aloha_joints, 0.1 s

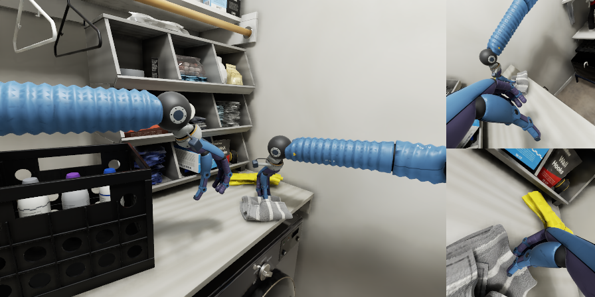R joints 102 20 -102 77 -93 67 -137, 853 3 19, -23 -7 -97, 93 26 -24, 7, tips 14 26 144, 23 46 142, 6 50 142, -11 43 138. L joints 134 59 -117 122 108 -52 9, 581 211 173, 0 0 -100, -64 77 0, 58, tips 15 -5 144, 23 -78 142, 6 -78 142, -10 -79 138. Torso joints 460. Camera 26 175 432, 97 1 -24, 2 -100 5
[2.334, 1.036, -2.048, 2.131, 1.883, -0.909, 0.156, 0.50, 0.015, -0.005, 0.144, 0.023, -0.078, 0.142, 0.006, -0.078, 0.142, -0.010, -0.079, 0.138, 1.777, 0.356, -1.783, 1.342, -1.628, 1.174, -2.393, 0.06, 0.014, 0.026, 0.144, 0.023, 0.046, 0.142, 0.006, 0.050, 0.142, -0.011, 0.043, 0.138, 0.460]

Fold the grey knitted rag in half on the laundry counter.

[2.335, 1.036, -2.047, 2.132, 1.884, -0.910, 0.156, 0.50, 0.015, -0.005, 0.143, 0.023, -0.077, 0.143, 0.006, -0.078, 0.142, -0.010, -0.079, 0.138, 1.808, 0.358, -1.785, 1.342, -1.597, 1.177, -2.419, 0.00, 0.018, 0.068, 0.138, 0.018, 0.026, 0.131, 0.005, 0.038, 0.136, -0.011, 0.042, 0.138, 0.459]
